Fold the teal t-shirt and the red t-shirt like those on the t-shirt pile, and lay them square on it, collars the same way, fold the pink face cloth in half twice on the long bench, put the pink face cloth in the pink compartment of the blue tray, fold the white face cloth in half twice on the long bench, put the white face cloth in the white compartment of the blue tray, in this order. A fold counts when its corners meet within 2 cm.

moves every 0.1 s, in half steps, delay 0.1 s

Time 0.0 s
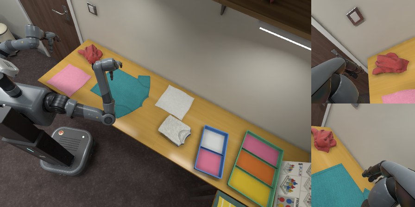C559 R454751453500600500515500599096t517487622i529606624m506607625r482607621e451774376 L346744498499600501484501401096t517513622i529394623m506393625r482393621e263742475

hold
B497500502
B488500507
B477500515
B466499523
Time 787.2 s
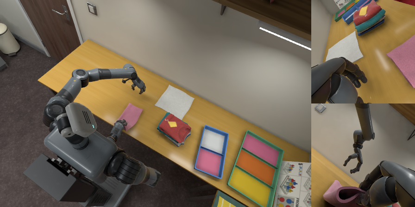C559 R473803378531574560533433566000t516540625i524555626m506555626r487548621e524775284 L496803452487599505407486533043t517483623i526423625m506423624r485423621e412722413

R513482525483500511500e507496512 L502498510
R514482527483500511500 L501498508500498500500
R515482531480500509500 L502500506
R516484532480500509500
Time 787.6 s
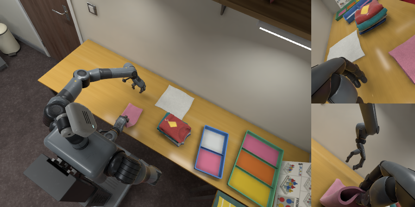C559 R476799384525583549537445575000t516540625i524554626m506555626r487548621e526774286 L496803454487599505406486532043t517483623i526423625m506423624r485423621e413722413

R519484535478500510500
R520486537478500510500
R518488538479500512500e497496533
R518490538477500513500e497496537
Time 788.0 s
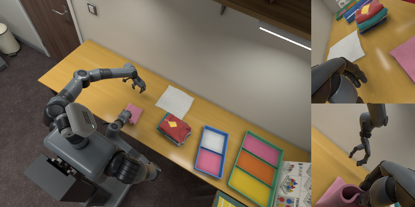C559 R480796391518592535541461582000t516540625i524554625m506555626r487548621e525774290 L497803454487599505406486532043t517483623i526423625m506423624r485423621e414722412

R518492536476500511500e495496538
R519498535476500511500
R518500536477500513500
R519504535475502513500
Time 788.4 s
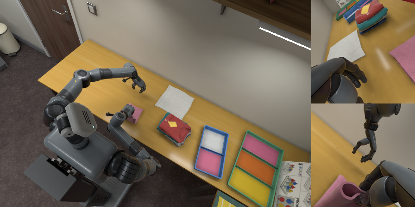C559 R483796398510598518544480588000t516540625i524554625m506555626r487548621e524773298 L496803454487599505406486532043t517483623i526423625m506423624r485423621e414722412

R519506535474500512500
R518510536474500512500
R516514537477500513500
R512514534479500512500
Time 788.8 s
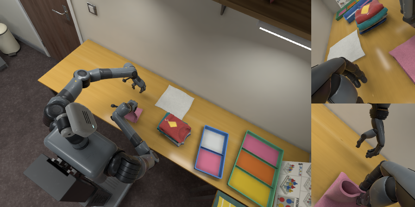C559 R487798405501600499545501589000t516540625i524554625m506555626r487548621e521771307 L497803454487599505406486532043t517483623i526423625m506423624r485423621e414722412

R513516529479500512500
R512516527480500509500e497482537
R513518523482500509500e509476537
R512520521484500508500e516472532
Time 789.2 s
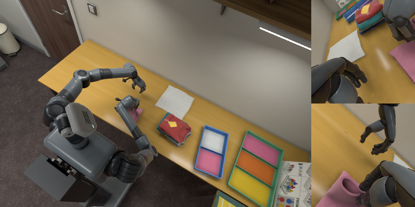C559 R489801411493598483544518588000t516540625i524554625m506555625r487548621e519768316 L496803454487599505406486532043t517483623i526423625m506423624r485423621e414722412

R514522520486500507500e508476529
R511522517488500507500e503482526
R507522514488500507500e503484525
R509522512488500507500e504482522
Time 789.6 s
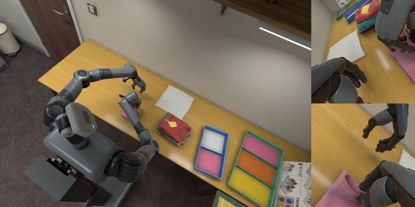C559 R491806415487595472543530585000t516540625i524554625m506554625r487548621e521763323 L497803454487599505406486532043t517483623i526423625m506423624r485423621e414722412

R508520510488500507500e503480520
R508522510489502506500e497484520
R506522511489502506500
R503518509489500506500
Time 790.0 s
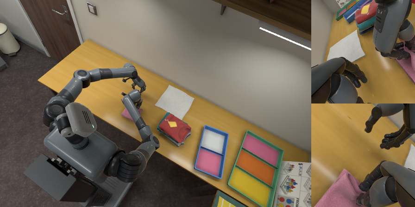C559 R493811417482592464542540582000t516540625i524554625m506554625r487548621e521759328 L497803454487599505406486532043t517483623i526423625m506423624r485423621e414722412

R503514508491500505500
R502510506495500504500
R501508504496500501500
hold
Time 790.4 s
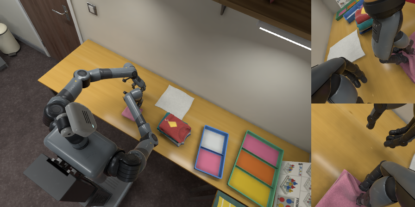C559 R493814418479589459540546579000t516540625i524554625m506554625r487548621e519758331 L496803454487599505406486532043t517483623i526423625m506423624r485423621e414722412

R502500499498500501500
R500500500
hold
R500500500
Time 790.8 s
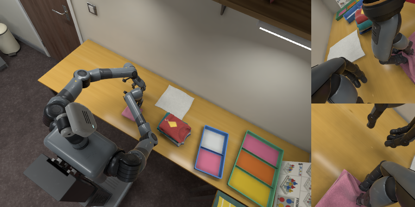C559 R493814418479588458540547579000t516540625i524554625m506554625r487548621e518757332 L496803454487599505406486532043t517483623i526423625m506423624r485423621e414722412

hold
R500500500500498500500
R501500502
R504500505498494501500
R505502507496492501500
R505504509496492501500
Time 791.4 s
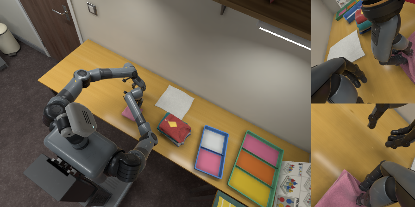C559 R494814419480588457538548579000t516540625i524554625m506554625r487548621e518756333 L497803454487599505406486532043t517483623i526423625m506423624r485423621e414722412

R506504511496492501500
R506502511496490501500
R505500509497490503500
R505502507496490501500
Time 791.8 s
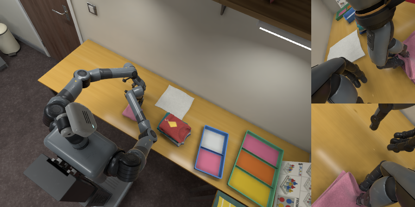C559 R495815421482586453532550580000t516540625i524554625m506554625r487548621e517754336 L497803454487599505406486532043t517483623i526423625m506423624r485423621e414722412

R505502507496492501500
R505502507498494501500
R504500505498496501500
hold
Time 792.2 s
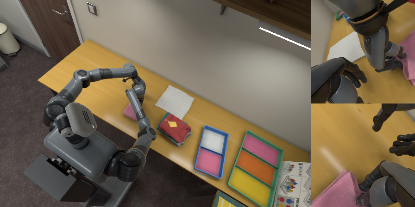C559 R496815422484585450527553581000t516540625i524554625m506554625r487548621e515751338 L496803454487599505406486532043t517483623i526423625m506423624r485423621e414722412

hold
R502500499
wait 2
R501498502
R501498502500498500500
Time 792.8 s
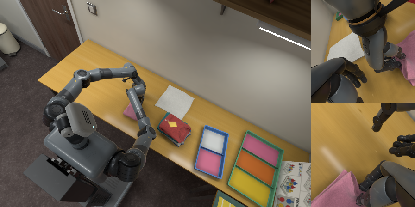C559 R497815423484585449526553581000t516540625i524554625m506554625r487548621e515751339 L497803454487599505406486532043t517483623i526423625m506423624r485423621e414722412

R501498504500496500500
R502500506500496500500
R503500508500496500500
R505500507500496500500i498476488
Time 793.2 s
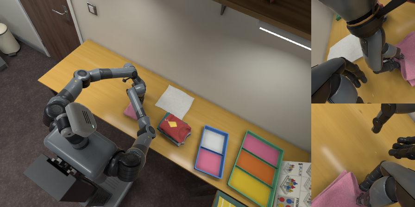C559 R497815424485585449524553581000t516540625i524554625m506554625r487548621e514750340 L497803454487599505406486532043t517483623i526423625m506423624r485423621e414722412

R504498505t505532485i499482492m500490495r500502500
R504498505t502515494i499492496m500495497r500504500
R505494507t501497499i500504499m500504499r499511500
R505492507t501501499i500499499m500499499r500505500
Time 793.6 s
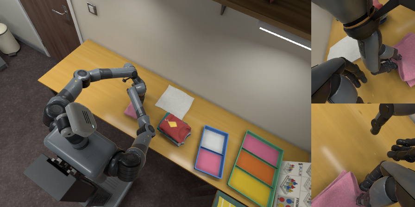C559 R498815425486585448523553581000t516539625i524555625m506555625r487551621e514749341 L497803454487599505406486532043t517483623i526423625m506423624r485423621e414722412

R505492509t501495499i500504499m500504500r499507500
R504492511t501497499i500502499m500502500r500502500
R505490513502500499500t501492498i501508499m500509499r499508500
R506488515504500499500t500497500i500503500m500503500r500503500
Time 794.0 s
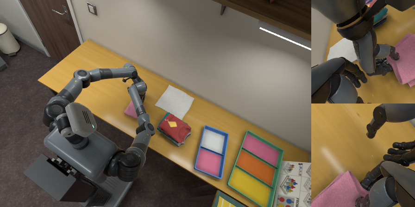C559 R499813427486585449523553581008t517534623i525559624m506559625r486558621e513747343 L497803454487599505406486532043t517483623i526423625m506423624r485423621e414722412

R509488518506500498500t500494500i501506500m500506500r499507500
R513486519509500497500i500504501m500504501 Li500499500
R514484520512500498500t500493500i501507500m500507500r499507500
R516480520512500498500t500497500i500503500m500503500r500503500
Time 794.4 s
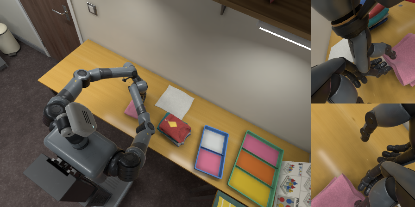C559 R501812430487587453524549584021t517528623i525566624m506566625r486566621e513745344 L497802455488599505406487531043t517483623i526424625m506423624r485423621e414722412

R515476518511500496500t500496500i500505500m500503500r500504500 Li500498500
R516474515513500495500m500502500
R517470513516496496500i500504501
R520468508516492496500
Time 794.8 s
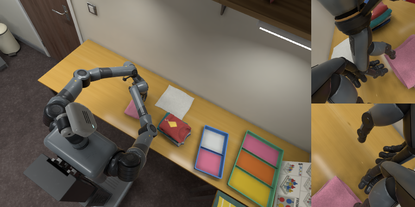C559 R504810432490591460524541588030t517524623i526570624m506570625r485570621e516747341 L497801455489599504405489530044t517483623i527421625m506423624r485423621e414722413

R528466500514488497500 Li500503499
R534464494514484497500
R541468489515480499500 Li500504500
R541476485515478501500 Li500503500
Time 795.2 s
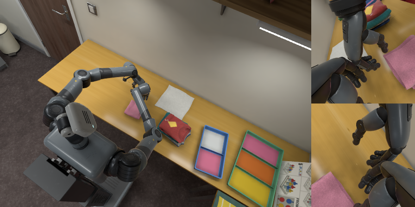C559 R509805431497595469515531594031t517523623i526572625m506570625r485571621e524750335 L497802454488599503406487531043t517483623i526423624m506423624r485423621e414722412

R537488478513476502500i500499500e548506457
R536492476513476502500m500501500 Li500499500
R537496474515474501500
R541498472515472501500t500498501i500501500m500502500r500502500
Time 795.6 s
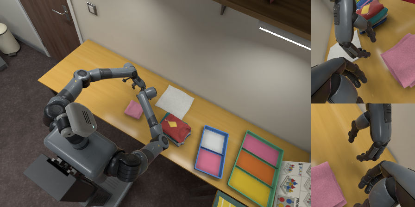C559 R517802427501598480497520598031t517523623i526571625m506571625r485571621e534752326 L497803454487599505406486532043t517483623i526424624m506423624r485423621e414722412

R543500467516470503500
R542500463517468505500t500497500i500502499m500502500r500503500
R539500462517470505500i500502500m500502500
R534502464515472505500
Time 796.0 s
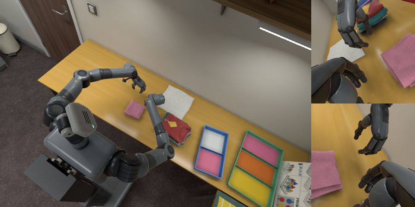C559 R526802421503600493474508596035t517521624i526572625m506573625r485573621e542753314 L497803454487599505406486532043t517483623i526423624m506423624r485423621e414722412

R526502473510478505500t500498500i500502500m500502500r500502500
R518500485505486502500
R508500493503494501500
hold
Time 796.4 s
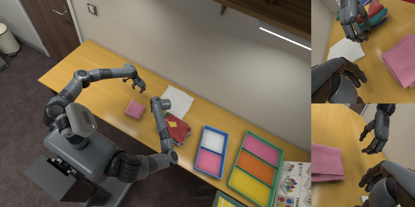C559 R531802416501600500461500592039t517519623i526574625m506575625r485575621e546753306 L497803454487599505406486532043t517483623i526423624m506423624r485423621e414722412

R500500500
hold
hold
R497498492500504500500 L499500496500498500500
R494496483503508501500t500499500i500501500m500501500r500501500 L500500494500494500500
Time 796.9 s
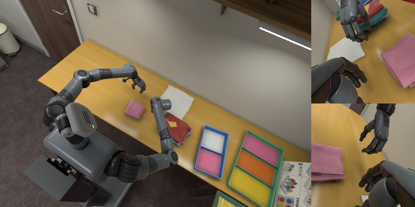C559 R531802416501600500461500592040t517519623i526575625m506575625r485575621e547753306 L497803454487599505406486532043t517483623i526423624m506423624r485423621e414722412

R490492467503512501500 L498500490500490500500e487488505
R485488452505518502500t500498500i500502500m500502500r500502500 L500500487500486500500
R481486441507524502500 L497500486502480499500
R477486436510528503500t500498500i500502500m500502500r500502500 L496502482502476499500
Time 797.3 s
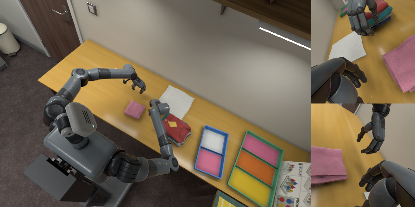C559 R529800408500600503472497596042t517518623i526576625m506577625r485577621e547755297 L496803452487599504404486524043t517483623i526423624m506423624r485423621e411720413

R473484433510530503500t500498500 L496500478499472498500
R469486428509530501500t500498500i500502500m500502500r500502500 L497502475499468498500
R467486427511528500500t500498500 L495502474500466500500
R467488427513528500500t500498500i500502500m500502500r500502500 L494500472500464500500e479472506
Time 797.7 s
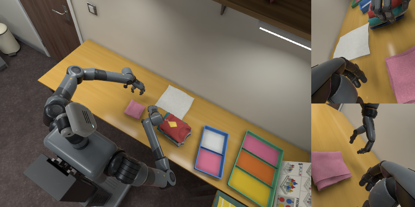C559 R523797394500599511493489599046t517515623i526578625m506579625r485579621e543761279 L496804447487599501401487502043t517483623i526423624m506423624r485423621e405717415

R467492433511524500500m500501500 L496502472500464500500
R467494440511520500500t500498500i500502500m500501500 L496502472502464499500
R468498448510516498500t500499500i500501500 L494504472501462497500
R468504452512514498500t500499500i500501500m500501500r500501500 L494502472499462498500
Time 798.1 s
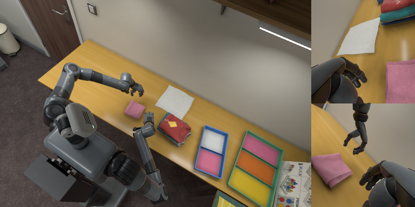C559 R516795380502598520510480597050t517513623i527580625m506580625r484580621e533766262 L495804441487599499404487476043t517483623i526423624m506423624r485423621e400713415

R468506452514514497500t500499500 L494502472500462500500
R468506452514512497500i500501500m500501500r500501500 L498502471500464500500
R466508453514512497500t500499500 L495504470500464500500e490518497
R464512454516510496500t500499500i500501500m500501500r500501500 L494504472500462500500e490514497
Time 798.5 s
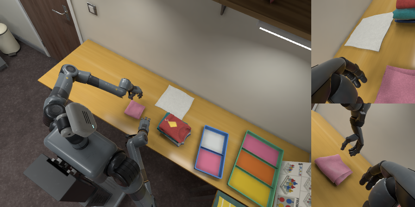C559 R510795370507595530519470593052t517513624i527581625m506581625r484581621e519768248 L494804435488599495414487450043t517483623i526423624m506423624r485423621e396716415

R460514455518510496500i500501500 L494504472502462499500
R458514456519510495500t500499500i500501500m500501500r500501500 L494502472502464499500
R457516458519510495500t500499500i500501500m500501500r500501500e374464442 L496502472500464500500
R458516462521510494500t500499500i500501500m500501500r500501500e356456455 L496502472500464500500
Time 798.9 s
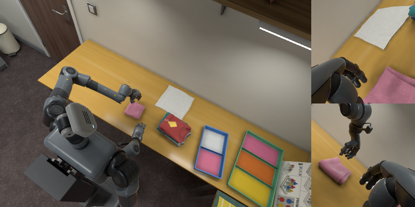C559 R502797361513590542525457587053t516512624i527582625m506582625r484582621e498764233 L493805429490599493431488429043t517483623i526423624m506423624r485423621e395720414

R466512470519508493500e356454474 L496504478500472500500
R470516477511504496500e386460491 L496502484500478500500
R474516482508504497500e449470489 L498502488500482500500
R474520482508502499500e512484481 L499504485500482500500
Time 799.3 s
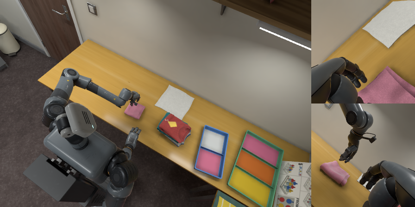C559 R495800355519584550528446580055t516511624i527582625m506583625r484583621e470755226 L492805424492599491447488416043t517483623i526423624m506423624r485423621e396723414

R469522479512502498500e572496476 L502504482501478502500
R467522480518504496500e594506483 L504502482501476502500
R465522485517504494500e576512498 L504502482500478500500
R459522492517504494500e546516509 L500506483500480500500
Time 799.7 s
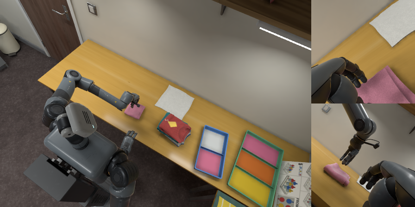C559 R488804351523578558528438573055t516511624i527582625m506583625r484583621e480754222 L492806421493599490461488408043t517483623i526423624m506423624r485423621e398725413

R453522494517504494500 L497510486500482500500
R451524494517504494500 L498514488500484500500
R450526497515502494500 L500520489500484500500
R449526502515502494500 L500522489500486500500
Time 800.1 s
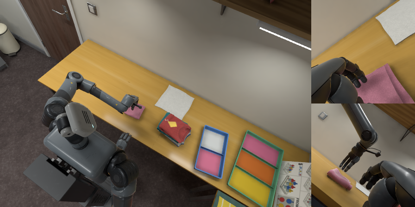C559 R478809350529569566527428564055t516511624i527582625m506583625r484583621e487758225 L492808418495599489474488404043t517483623i526423624m506423624r485423621e401728412

R450526503514502493500 L499526492500486500500
R453526505512502493500 L497528492500488500500
R455524506511502496500 L499524492500490500500
R459524504511502496500e476522528 L501520491500492500500
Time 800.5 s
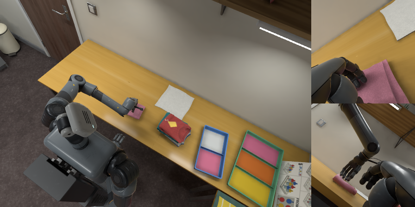C559 R468814351533560573524420555055t516511624i527582625m506583625r484583621e485764232 L492814416496599489483488402043t517483623i526423624m506423624r485423621e403733411

R465520502509502497500 L502516493500494500500
R472516504507502495500 L501510496500496500500
R481510505505500496500 L499504498
R489506504 Lm500500501
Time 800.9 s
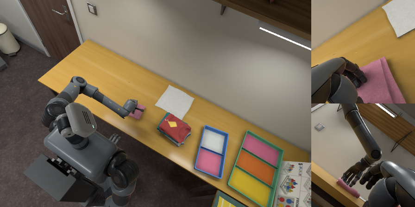C559 R461817352536554576522416549055t516511624i527582625m506583625r484583621e481768238 L492817415496599489488488401043t517483623i526423624m506423624r485423621e405735410

hold
Li500500501
R500500500500500500500
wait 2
L500502500500508500500e501490504
